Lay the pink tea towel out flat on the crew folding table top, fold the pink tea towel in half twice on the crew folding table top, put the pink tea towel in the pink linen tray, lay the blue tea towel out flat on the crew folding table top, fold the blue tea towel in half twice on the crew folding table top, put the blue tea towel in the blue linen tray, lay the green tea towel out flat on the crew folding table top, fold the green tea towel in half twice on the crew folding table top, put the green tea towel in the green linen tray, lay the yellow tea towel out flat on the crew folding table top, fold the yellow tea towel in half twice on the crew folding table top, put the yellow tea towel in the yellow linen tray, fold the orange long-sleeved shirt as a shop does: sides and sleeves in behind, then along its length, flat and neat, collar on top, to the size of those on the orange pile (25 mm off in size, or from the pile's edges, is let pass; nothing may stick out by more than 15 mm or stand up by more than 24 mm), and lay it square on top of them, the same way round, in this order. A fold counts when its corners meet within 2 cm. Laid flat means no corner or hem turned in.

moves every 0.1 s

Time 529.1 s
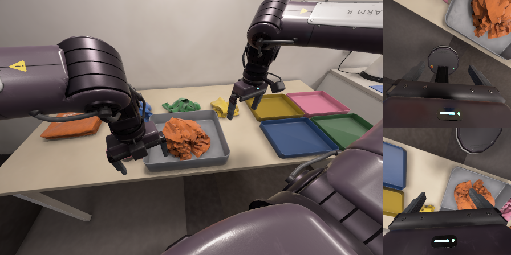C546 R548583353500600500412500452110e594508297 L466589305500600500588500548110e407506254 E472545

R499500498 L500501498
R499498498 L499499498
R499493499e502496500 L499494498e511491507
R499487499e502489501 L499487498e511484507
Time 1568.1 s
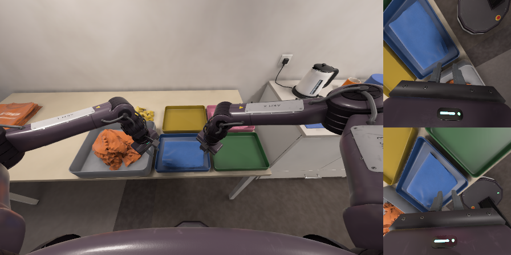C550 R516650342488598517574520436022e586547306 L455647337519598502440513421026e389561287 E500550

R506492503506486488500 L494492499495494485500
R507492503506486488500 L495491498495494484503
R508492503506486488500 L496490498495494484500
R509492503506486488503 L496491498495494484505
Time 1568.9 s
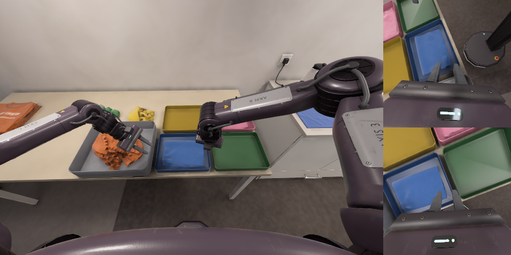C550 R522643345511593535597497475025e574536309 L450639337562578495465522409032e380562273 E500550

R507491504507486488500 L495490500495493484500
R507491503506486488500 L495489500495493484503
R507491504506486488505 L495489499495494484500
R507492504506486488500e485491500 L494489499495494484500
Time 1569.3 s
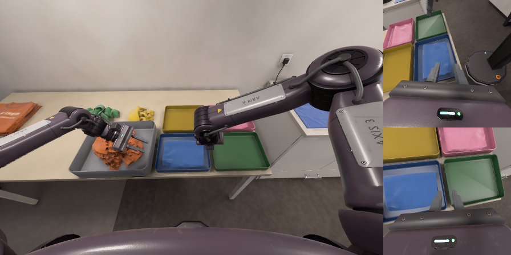C550 R525639348519586547598481496025e569532309 L447635337580561497479522405035e378564268 E500550

R506492504507486489500e485491500 L494489499495494484500e499502496
R506491504507486489503 L494488500495494484503
R506491503506486488500 L494489500495494485500
R506491504506486488500 L494489500495494484500
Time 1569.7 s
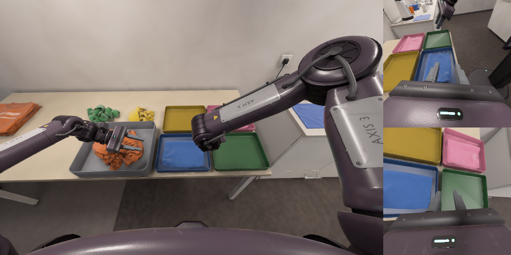C550 R527636350522577559592463514030e564529309 L444631337592540501493518402038e377566265 E500550

R506490504506486489500 L494488500495494484500
R506490504507487489500 L493488500495494484504
R505491504507487488500 L493488500495494484500
R505491504506486488500e500504501 L492489500495494484500
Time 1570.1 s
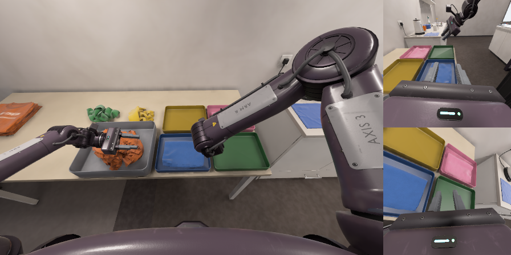C550 R529632352521567571580446527028e559526309 L440626338598517507506510401042e377570261 E500550

R505491503506487489500e505504501 L493489501495494485500
R506493502506488490500 L494490500495494486500
R504494501504491492505 L495492499496496490500
R501496500502494496500 L496495499498498494505
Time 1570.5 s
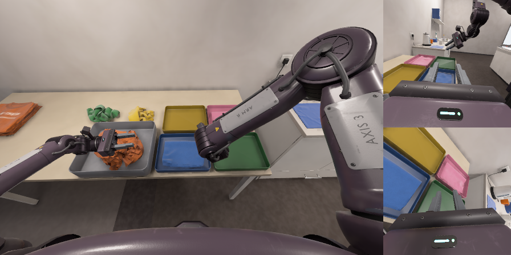C550 R531629354517558579565432536028e560526309 L437622339599498514514501401042e377576256 E500550

R501498500501497498500 L499497500500499497500
hold
R501499499501501500497
L502499498500500500497
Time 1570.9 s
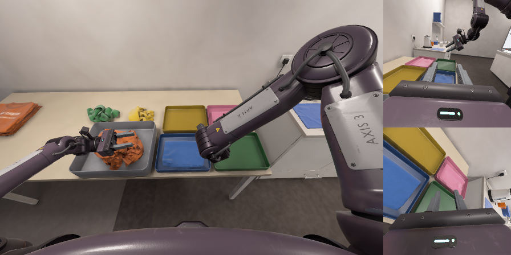C550 R531628354517557580562431537033e559526308 L436622339599495515515500401047e378577256 E500550

hold
hold
L501499498500500500507
hold
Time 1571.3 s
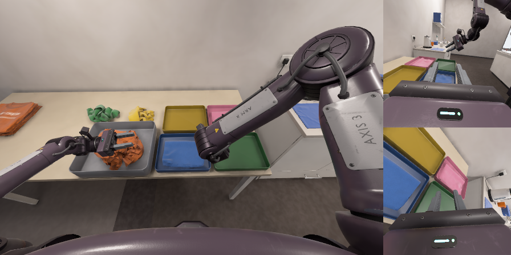C550 R531628354517557580563431536030e559526309 L436622339599495515515500401044e378577256 E500550

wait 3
L502498498
L503496498
L503496498
L503497498
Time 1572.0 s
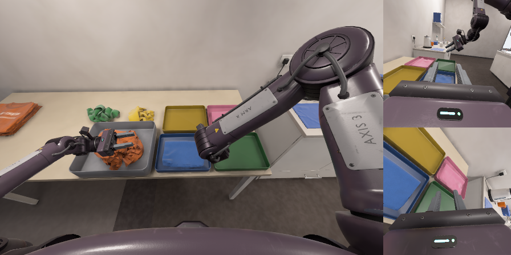C550 R531628354517557580563431536030e559526309 L437621339599495515515500401044e378577255 E500550

L502498498
hold
hold
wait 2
B500501500
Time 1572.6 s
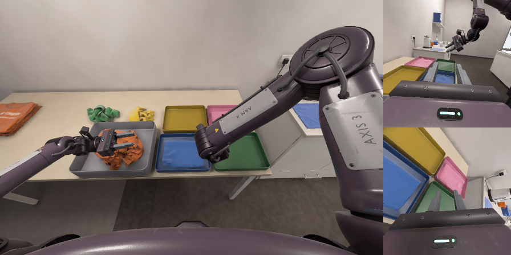C550 R531628354517557580563431536030e559526309 L437621339599495515515500401044e377577255 E500550

B501503500
B501507500
B502511500
B502515500
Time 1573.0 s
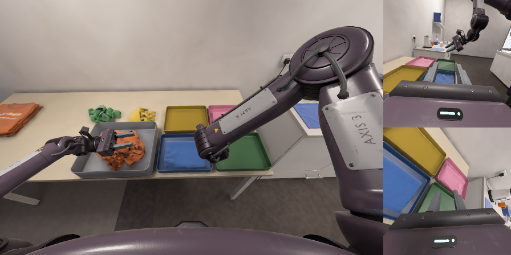C550 R530628354517557580563431536030e558526309 L436621339599495515515500401044e377577255 E500550

B503519500
B504522500
B504525500
B504529500
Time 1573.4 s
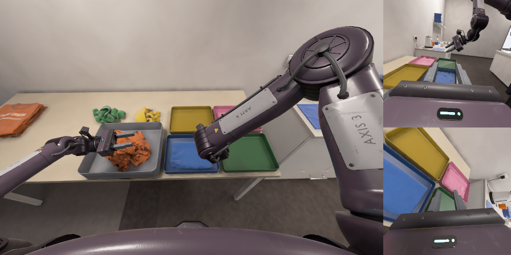C550 R530628354517557580563431536030e560526308 L437621339599495515515500401044e379577255 E500550

B505533500
B506536500
B507539501
B507541501
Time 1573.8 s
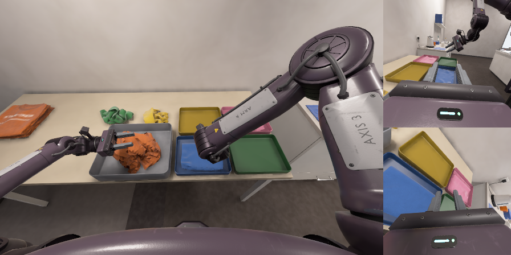C550 R530628354517557580563431536030e561526308 L437621339599495515515500401044e380577255 E500550

B507544500
B508547500
B508550500
B508552500
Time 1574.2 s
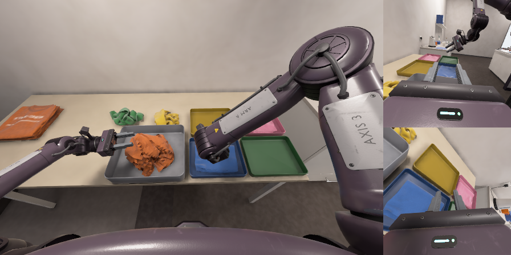C550 R530628354517557580563431536030e561526308 L437621339599495515515500401044e380577255 E500550

B509553500
B510556500
B509559501
B509559501
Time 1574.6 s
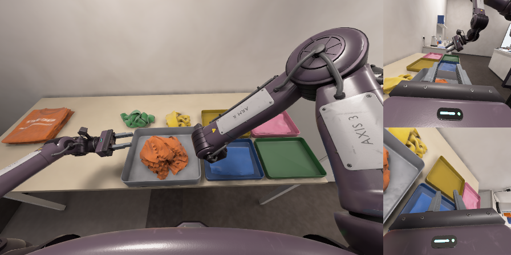C550 R527628354517557581563431536030e556527309 L433620339599496515515500401044e376577255 E500550

B510560501
B510560500
B510560499
B510560499
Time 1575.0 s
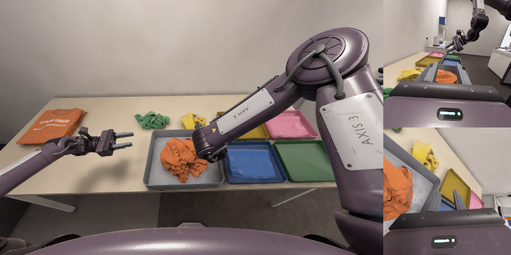C550 R528629355517557580563431536030e557527309 L434620339599495515515500401044e377577256 E500550

B510561500
B510561501
B510561501
B510561500
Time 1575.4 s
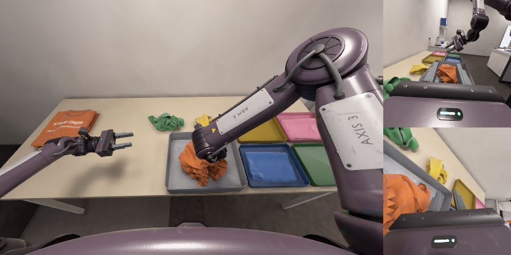C550 R529628354517557580562431536030e560527308 L435621339599495515515500401044e380577255 E500550

B510562500
B509560501
B509559500
B509558499
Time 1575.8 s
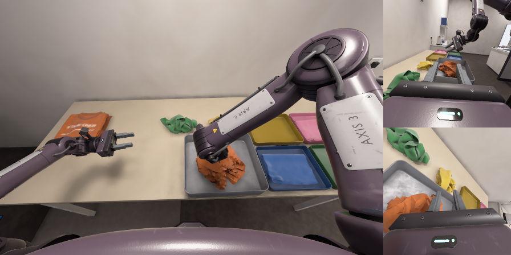C550 R527629354517557580564432536030e551527309 L434620339599496515515500401044e370578256 E500550

R484499498500499499500 B509555501
B509552501
B509549500
B508546499
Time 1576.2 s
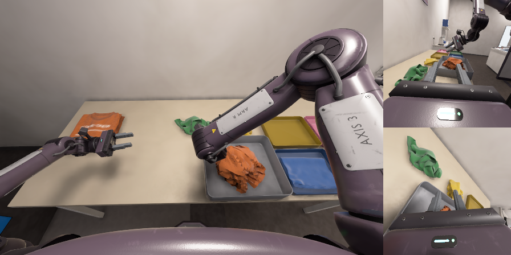C550 R528629354516557580563431536030e557528309 L434621339599495515515500401044e377578256 E500550

B507544500
B507541500
B506540500
B506537501
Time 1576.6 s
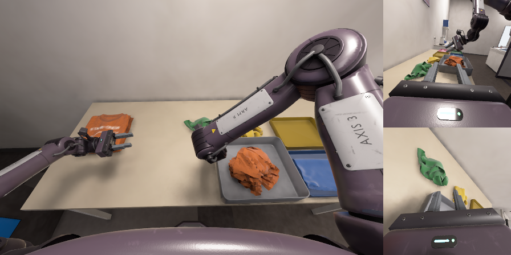C550 R527629354516557580563431536030e554528309 L434621339599495515515500401044e374578256 E500550

B506534501
B505530500
B504527499
B504523500
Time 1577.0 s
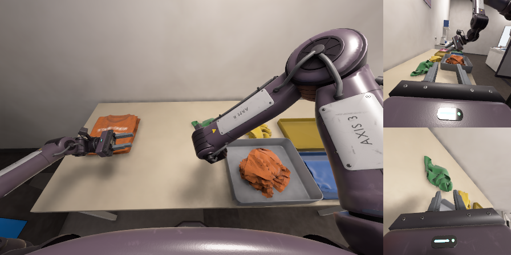C550 R528629354516557580563431536030e556528309 L434621338599495515515500401044e376578255 E500550

B504521500
B503519501
B502515501
B501509500
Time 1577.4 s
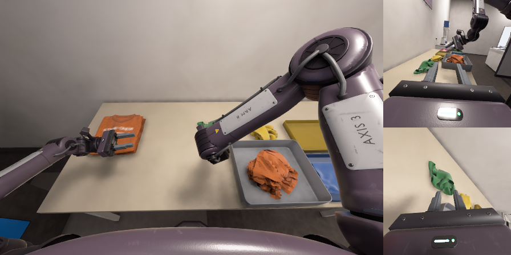C550 R531629354517557580562431536030e561528309 L437622339599495515515500401044e379578255 E500550

hold
L504500500
hold
hold
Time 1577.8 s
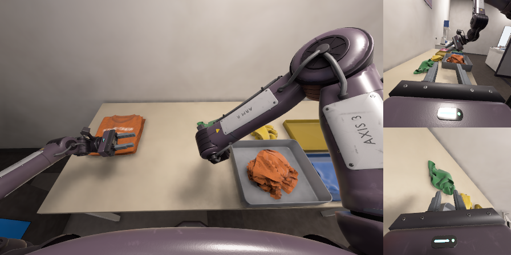C550 R531629354516557580563431536030e559528309 L437622339599495515515500401044e377579255 E500550

hold
hold
hold
hold
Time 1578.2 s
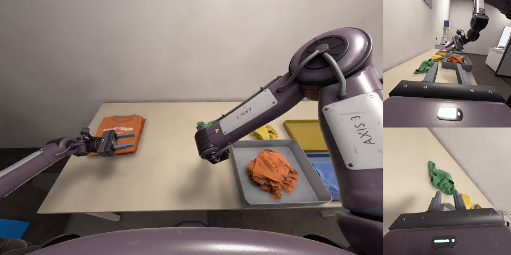C550 R531629354516557580563431536030e559528309 L437622339599495515515500401044e378578256 E500550

hold
R500505502e504503501
R499510507e507510503
R497519515e512520505
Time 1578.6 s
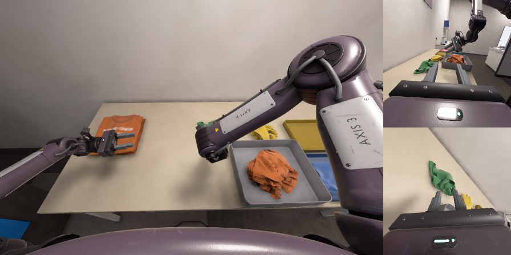C550 R530633357516557580563431536030e561531310 L437622339599495515515500401044e378579256 E500550

R496527522500499500503e515529505
R496533525e516534504
R496534526e515536503
R496533527e512535501
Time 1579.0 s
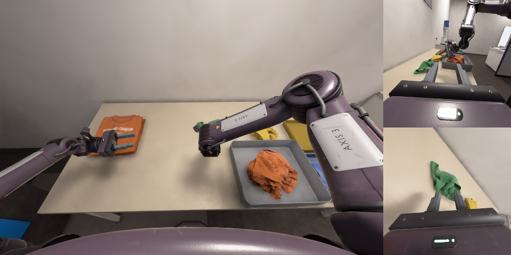C550 R528647368517557580562431537033e566546311 L437622339599495515515500401044e378579255 E500550

R497533526500499501495e508532499
R498530524e504528497
R499527521e502525497
R501523517501499500505e500521497
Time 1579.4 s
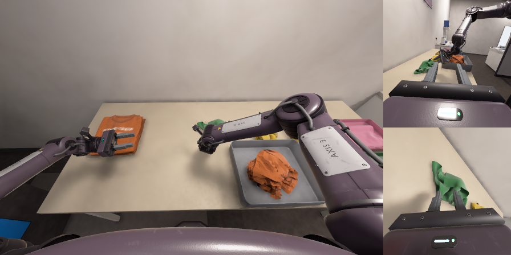C550 R527659379516558580562431537028e568559311 L437622338599495515515500401044e378578255 E500550

R502522512e500519497
R502518509e501516497
R502516507e501514497
R502512505e501511497
